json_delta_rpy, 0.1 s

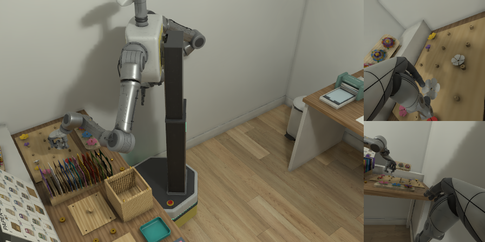R 162 -140 58, 32 54 -78, 87 16 47, 104, tips 9 -10 133, 25 112 135, 6 113 135, -11 113 131. L 498 333 63, 2 9 -100, -100 7 -1, 13, tips 16 -31 122, 18 -72 124, 7 -47 75, -11 -45 66. Base. Camera -226 1709 1349, 3 -79 -62, -100 -4 0

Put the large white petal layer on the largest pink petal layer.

{"right": {"position": {"x": -0.4, "y": 0.0, "z": 0.1}}, "left": {"position": {"x": -18.5, "y": -13.8, "z": 0.6}, "rotation": {"roll": 0.4, "pitch": 0.1, "yaw": -3.1}, "grip": 0.00}}
